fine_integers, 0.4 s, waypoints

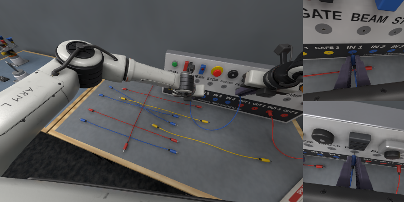R 534 -362 160, 53 -13 -84, -23 -97 0, 12. L 581 -173 64, 53 -37 -76, -23 -93 30, 12. Base. Head 6 50. Camera 147 8 508, 65 7 -76, 10 -99 0
53400,-36192,15953,29283,-3428,8610,1163,58096,-17258,6357,26488,-1813,8269,1164,0,0,0,1008,8640

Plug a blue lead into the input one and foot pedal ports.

54407,-36445,16069,29270,-3432,8651,0,59260,-17424,6368,26474,-1803,8298,49,3,-5,-2,1014,8639
